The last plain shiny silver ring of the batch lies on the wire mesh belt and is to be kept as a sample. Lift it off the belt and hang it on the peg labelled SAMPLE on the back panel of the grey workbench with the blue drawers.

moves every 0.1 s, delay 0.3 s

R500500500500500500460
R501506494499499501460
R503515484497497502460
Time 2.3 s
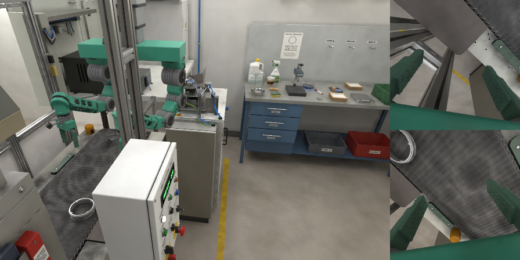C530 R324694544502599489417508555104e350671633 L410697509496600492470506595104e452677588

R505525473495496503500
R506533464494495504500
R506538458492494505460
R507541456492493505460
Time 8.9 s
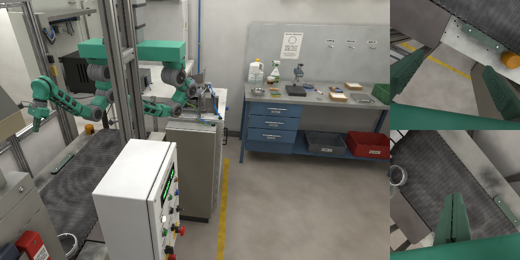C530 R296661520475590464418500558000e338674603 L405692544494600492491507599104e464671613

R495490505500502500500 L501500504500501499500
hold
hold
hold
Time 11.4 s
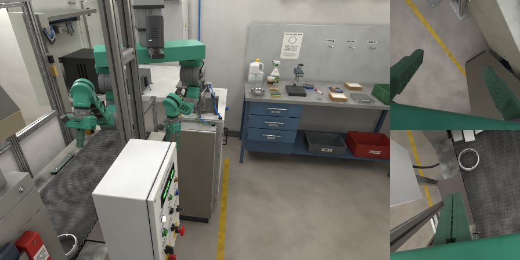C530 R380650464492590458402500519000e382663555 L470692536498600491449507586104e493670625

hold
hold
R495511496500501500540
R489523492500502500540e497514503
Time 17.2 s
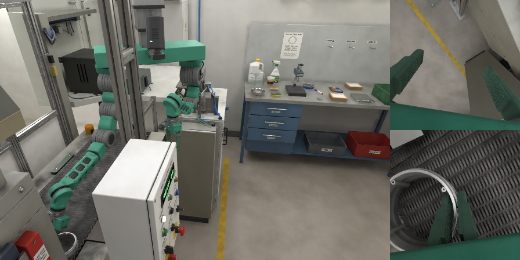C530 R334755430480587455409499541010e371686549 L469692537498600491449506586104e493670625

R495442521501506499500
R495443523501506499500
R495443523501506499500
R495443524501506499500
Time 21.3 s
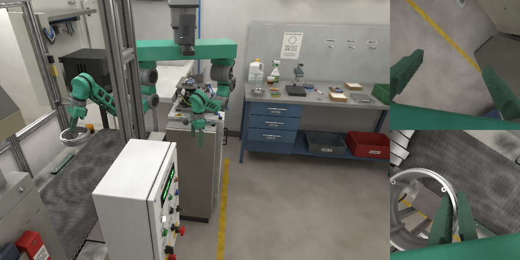C530 R351654508465590474440500580010e405663582 L504692549497600492466507594104e541669631

B496571463
B496573462
B496575461
B496576460
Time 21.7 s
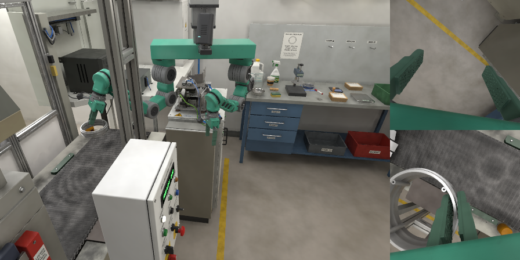C530 R368654528463590478448500585010e429663595 L524692553496600492476506597104e569669630

B496576460
B495576460
B495578459
B496578460
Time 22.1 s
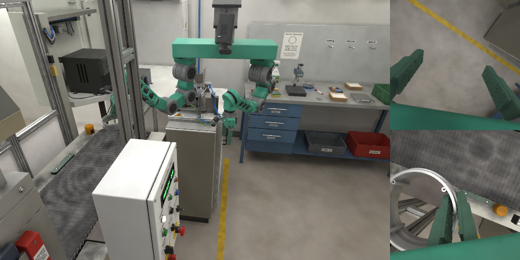C530 R389654547460590482458500591010e457663607 L547692554495600493487506599104e600669626

B496577460
B496577460
B496575460
B496575461
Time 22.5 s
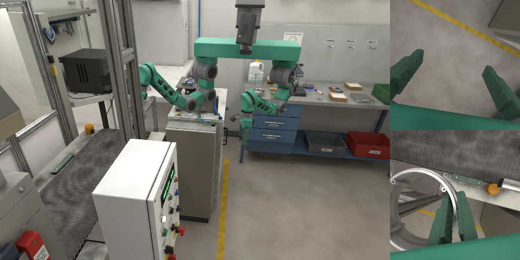C530 R413654565458590487469499595010e487663616 L571692553494600493499506600104e631669618

B495572462
B495570463
B496569464
B496566466
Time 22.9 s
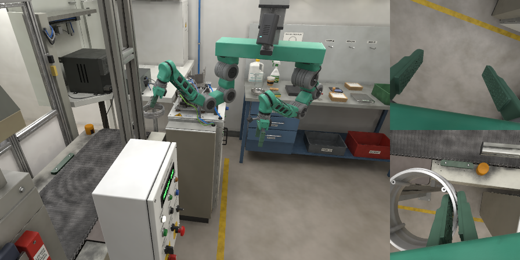C530 R438654579457590492481500598010e518663621 L593692548493600494510507599104e661669606

B496564467
B496560468
B496557470
B496555471
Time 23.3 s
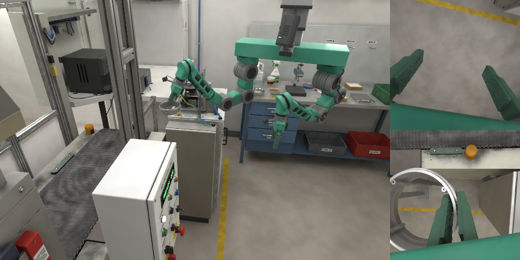C530 R462654589457590497491500600010e546663623 L613692543493600495521507598104e687669593

B497551474
B497547476
B497542478
B497539479
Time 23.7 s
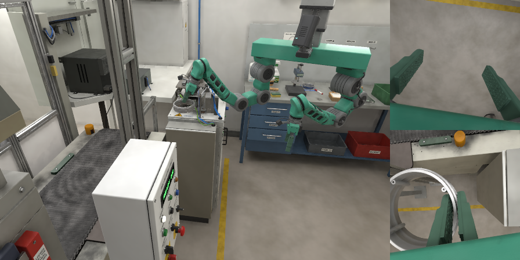C530 R483654596457590500500499600010e570663622 L629692536492600496529506595104e708669580

B497535482
B498530484
B498526487
B498521489
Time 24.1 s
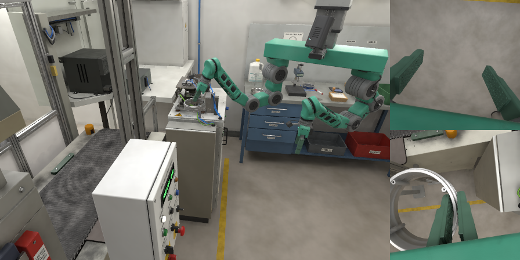C530 R498654600457590503506499600010e588663620 L641692531492600496535506593104e723669568

B498516491
B499511494
R499499500499500500500 B500507497
B499503499
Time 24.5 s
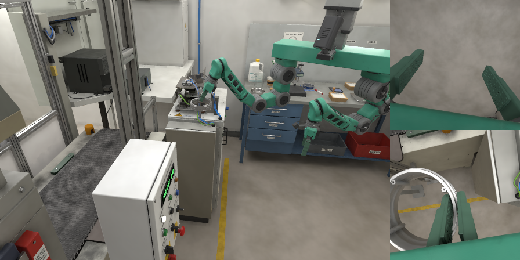C530 R508654601457590505510499599010e599663618 L647692527492600496539507592104e731669561

R500499500 B497500498
B493499496
B489500494
B484500492
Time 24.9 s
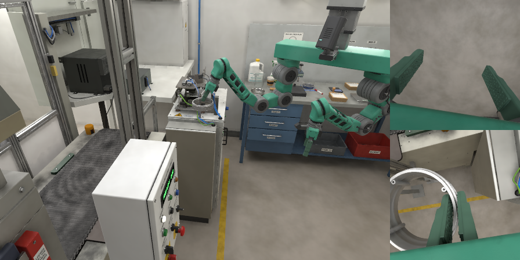C530 R510654602457590505511500599010e602663617 L649692526492600496540507592104e734669559

B480500490
B476500489
B471500486
B468500484
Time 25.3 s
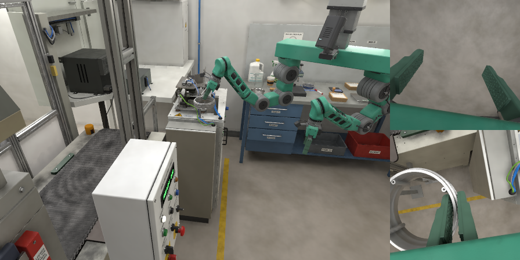C530 R513654609457590506513500599010e605663622 L650692531492600497541507591104e735669562

B464500482
B460499481
B456499479
B453500477
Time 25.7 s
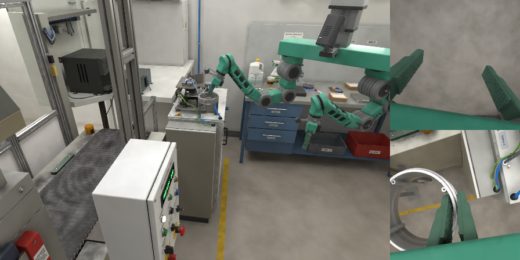C530 R521654627457590507517500599010e613663635 L655692543492600497545506589104e741669569

B450500475
B447500474
B443500472
B440500471
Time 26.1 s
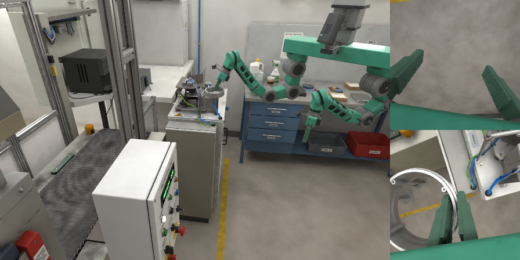C530 R534654653458590510523500597010e626663654 L663692561491600498551506586104e750669581

B437501469
B436501468
B432501467
B431500466
